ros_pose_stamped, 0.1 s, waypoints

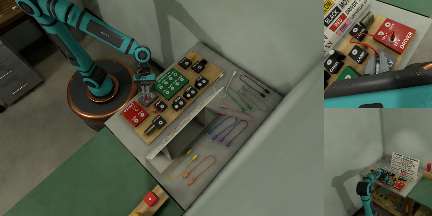R 530 184 59, 56 -37 -74, -55 -83 0, 11. Camera 1059 23 1019, -39 18 -90, 55 84 -7
pose: {position: {x: 0.5301, y: 0.1836, z: 0.0594}, orientation: {x: 0.894, y: -0.270, z: 0.343, w: 0.103}}
gripper: {position: 0.0108}

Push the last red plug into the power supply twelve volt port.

pose: {position: {x: 0.5301, y: 0.1836, z: 0.0514}, orientation: {x: 0.894, y: -0.269, z: 0.342, w: 0.107}}
gripper: {position: 0.0002}
